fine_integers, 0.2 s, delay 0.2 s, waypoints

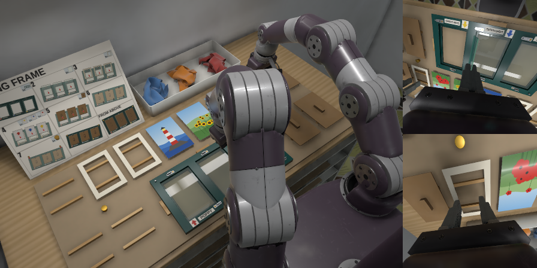R 597 -306 66, 13 0 -99, -1 100 0, 42. L 378 -22 134, 5 -25 -97, 0 97 -25, 1. Base. Camera -20 348 849, 53 -35 -78, -57 -82 -2
59650,-30647,6577,-217,30112,12,4174,37771,-2230,13403,-160,30688,-3901,124,0,0,0

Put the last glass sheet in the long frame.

59642,-30624,6581,-220,30118,-3,4174,37951,-11714,12695,-138,30623,-4168,40,-4,-16,-9
